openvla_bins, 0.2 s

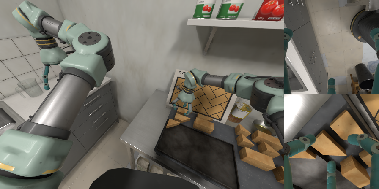R 265 96 678, 0 78 63, 98 13 -16, 67, tips 0 -41 146, 36 21 147, -36 21 146. L -364 -72 493, 0 78 63, 99 9 -11, 142, tips 0 82 147, 71 -41 147, -71 -41 147. Base. Camera 633, 0 -78 -63

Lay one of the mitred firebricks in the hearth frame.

132 126 131 127 105 110 124 128 127 128 129 129 128 127 129 128 128 128 128 128 128 128 255 128 128 128 128 128 128 128 128 128 128 128 128
